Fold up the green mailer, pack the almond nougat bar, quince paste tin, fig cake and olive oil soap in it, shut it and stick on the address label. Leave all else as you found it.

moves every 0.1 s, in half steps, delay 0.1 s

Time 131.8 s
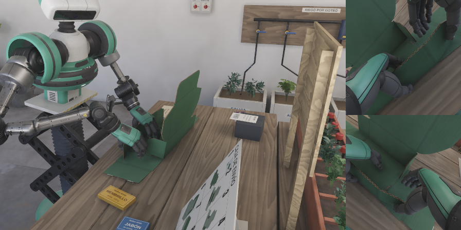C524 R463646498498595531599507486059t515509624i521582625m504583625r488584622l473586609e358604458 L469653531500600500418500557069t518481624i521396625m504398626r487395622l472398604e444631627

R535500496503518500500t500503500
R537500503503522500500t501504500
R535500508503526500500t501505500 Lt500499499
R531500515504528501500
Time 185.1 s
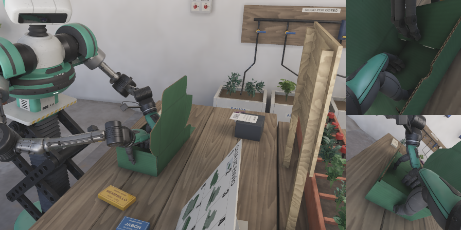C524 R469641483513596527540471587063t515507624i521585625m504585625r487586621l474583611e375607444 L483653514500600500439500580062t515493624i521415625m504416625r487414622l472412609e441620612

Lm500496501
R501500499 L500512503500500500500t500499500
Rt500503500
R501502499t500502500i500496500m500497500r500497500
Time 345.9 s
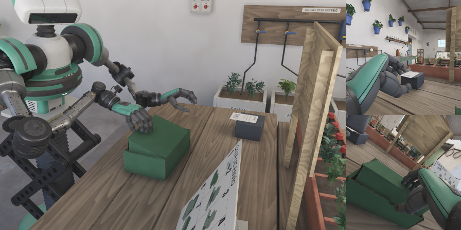C524 R472628503538591483583458464055t515510625i521580626m504581626r487577622l472575609e398603441 L521622548579546461440567457033t515477624i521429625m504429625r487429622l472427610e436614636

R494524503503500509500t500493500i500513499m501511499r500513499l501513499
R496526501i500510499m501509499r500508499
R496524501501500504500t501499500i500505499l500504499
R496524501i500502500
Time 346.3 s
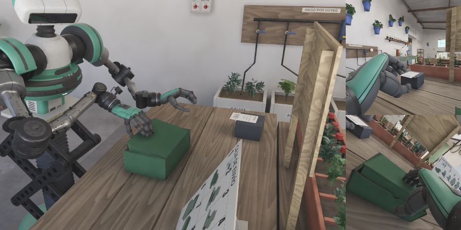C524 R470632503533593485586464463077t514502625i521594625m504594625r487591621l473588610e398603441 L521622548579546461440567457033t515477624i521429625m504429625r487429622l472427610e436614636

R497524500i500500501m500499501
R499522499501500501500i500496501m500497501
R501516499i500495501m500496501
R501510499m499495500
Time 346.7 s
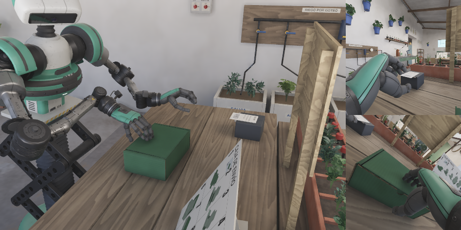C524 R469636504532594485586465463079t515502624i521596625m505596625r487592621l473591609e396605442 L521622548579546461440567457033t515477624i521429625m504429625r487429622l472427610e436614636

Ri500497500m499495500
Ri500497500m499494501
Ri500496500m499493501
R499504499m499493501 L504500501503502500500
R499500499i500497500m500492501 L518506507513506496500e510480513
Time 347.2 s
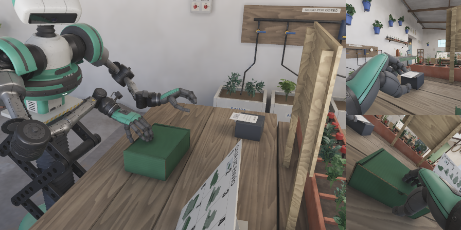C524 R469637504533593485586464463076t515503624i521592625m504595625r487592621l473591608e396605442 L521622548579546461440567457033t515477624i521429625m504429625r487429622l472427610e436614636

R499492499m500491500 L537510515524512491500
R500482497501496504500 L548514518530516491500
R502472493500492503500i500501500 L548516518531518492500
R505454485499486504500m500502500 L549516519531516489500
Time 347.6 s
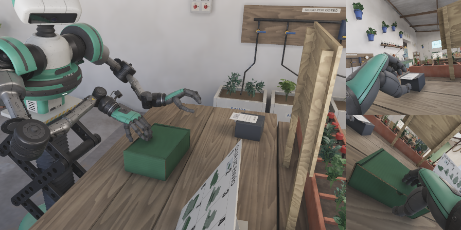C524 R469636503531594486587466464070t515502624i521589625m504587625r487592621l473591608e396604441 L527624551579548462441575472033t515477624i521429625m504429625r487429622l472427610e439609639

R505444476498478507500i500502500m500504500e487454460 L549516519531516489500
R506452469498470507500m500504500 L549516519531516489500
R506466463498466510500 L548516521530516491500
R505476462498464510500 L546516522531516492500
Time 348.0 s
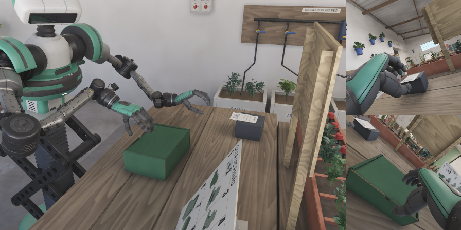C524 R470627500530595489591468475072t515502624i521590625m504589625r487592621l473591608e393596434 L536627554578550463444583494033t515477624i521429625m504429625r487429622l472426610e442604641

R504480460498462510500 L549514522530516491500
R502482459498460510500 L558522519520512489500
R504482458498462510500 L568532515509506489500
R504482458498462510500 L568534510502502490500e529520452
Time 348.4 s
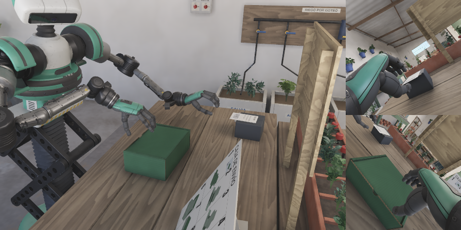C524 R471622491524597495597476504073t515502624i521591625m504590625r487592621l473591608e382587425 L548632559578552465452585519033t515477624i521429625m504429625r487429622l472426610e444602640

R505486459497462511500 L562528504497500491500
R512490461496462510500 L550514497
R518496461498462510500 L536506491
R521500461498462510500 L530500488
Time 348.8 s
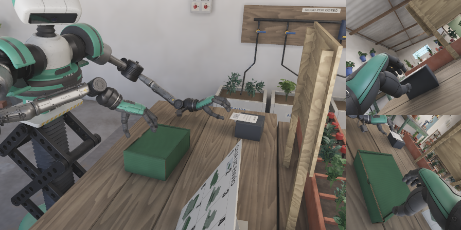C524 R472619483518598498594484531073t515502624i521591625m504590625r487592621l473591608e376580421 L562637560581547465457588520033t515477624i521429625m504429625r487429622l472426610e450606630

R521502461498462510500 L528500489
R523502461498460510500 L528500489
R523500461497460511500 L527500491
R522500462496462510500 L519500493
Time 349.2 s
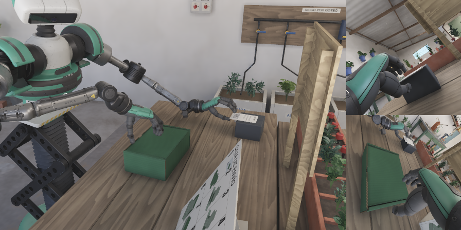C524 R476620475511599501582491556073t515502624i521591625m504590625r487592621l473591608e377578421 L568638558581547465457588520033t515477624i521429625m504429625r487429622l472426610e454607624

R522500462497462508500e539496512
R522502462497462508500
R520500464497464508500
R512502478498476507500
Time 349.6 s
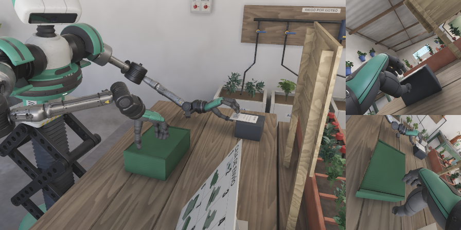C524 R481620467503600501564497577073t515502624i521591625m504590625r487592621l473591608e386577424 L570638557581547465457588520033t515477624i521429625m504429625r487429622l472426610e455606621

hold
R500498500
hold
hold
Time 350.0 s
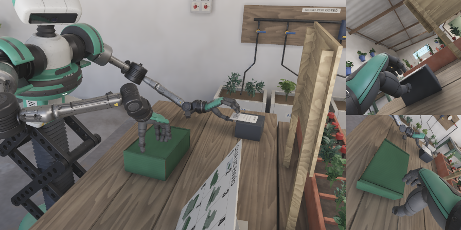C524 R482620464500600501556499583073t515502624i521591625m504590625r487592621l473591608e390578426 L570638557581547465457588520033t515477624i521429625m504429625r487429622l472426610e455606621

hold
Lt500495500i500505500m500505500r500505500l500505500
hold
Li500505500m500505500r500505500l500505500
Lt500496500i500505500m500505500r500505500l500506500
